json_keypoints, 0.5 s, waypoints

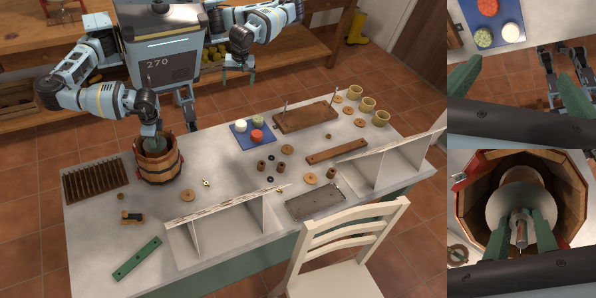R 456 -168 184, 0 0 -100, -91 42 0, 30. L 367 221 298, 0 0 -100, -42 -91 0, 100. Base. Camera 1262 -232 1094, -58 26 -78, 38 93 3
{"right": {"points": [455.8, -167.5, 303.9, 478.3, -177.9, 183.9, 433.3, -157.2, 183.9]}, "left": {"points": [367.4, 220.4, 418.0, 342.0, 166.4, 298.0, 392.4, 274.9, 298.1]}, "base": [0.0, 0.0, 0.000]}

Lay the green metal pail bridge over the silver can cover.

{"right": {"points": [455.7, -167.2, 307.6, 484.3, -180.8, 187.7, 427.5, -154.6, 187.5]}, "left": {"points": [367.5, 220.1, 418.2, 342.0, 166.1, 298.1, 392.5, 274.6, 298.2]}, "base": [0.1, -0.1, 0.000]}
